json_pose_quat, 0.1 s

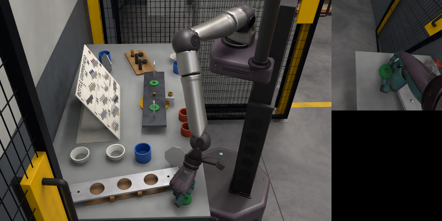R 80 612 -1, 0 0 -100, 24 97 0, 28, tips 15 17 109, 16 76 109, 7 44 65, -10 42 57, -22 41 52. Base. Camera -118 1324 1033, 28 -72 -63, -93 -36 0
{"arm": {"position": [0.080, 0.612, -0.001], "rotation": [0.002, -0.122, -0.993, 0.000], "gripper": 0.028, "thumb": [0.015, 0.017, 0.109], "index": [0.016, 0.076, 0.109], "middle": [0.007, 0.044, 0.065], "ring": [-0.010, 0.042, 0.057], "little": [-0.022, 0.041, 0.052]}, "base": [0.000, 0.000, 0.000]}

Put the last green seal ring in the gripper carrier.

{"arm": {"position": [0.080, 0.612, 0.000], "rotation": [0.002, -0.121, -0.993, 0.000], "gripper": 0.026, "thumb": [0.015, 0.018, 0.110], "index": [0.016, 0.075, 0.108], "middle": [0.007, 0.045, 0.065], "little": [-0.021, 0.041, 0.052]}}
